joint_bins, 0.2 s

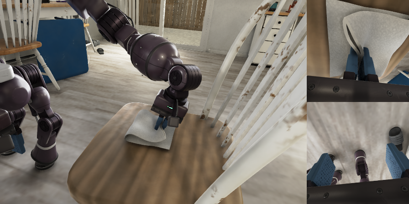R joints 43 41 -19 122 31 -100 44, 546 -220 533, 0 0 -100, 0 -100 0, 94. L joints 91 26 -35 49 50 -94 -54, 794 105 490, -31 -3 -95, -94 -10 31, 6. Torso joints 19. Camera 932 -378 836, -29 83 -47, 94 35 5

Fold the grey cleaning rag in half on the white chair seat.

128 128 128 128 128 128 128 255 128 128 128 129 128 128 129 57 128
